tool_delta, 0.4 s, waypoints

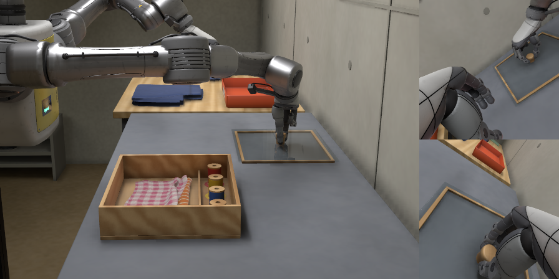R 204 451 1564, 1 100 3, 23 -3 97, 16, tips 16 32 134, 26 64 135, 7 63 135, -11 46 60. L -13 297 1738, 0 100 0, -100 0 -3, 45, tips 14 -20 134, 24 -82 135, 7 -81 135, -11 -81 131. Base. Camera 480, 0 28 96, 100 0 0

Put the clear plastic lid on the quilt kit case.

R500501476500500500485t501523492i497486495m499490495r500501500 L499500500502500500501t500500500i501499500r500500500 B501500500
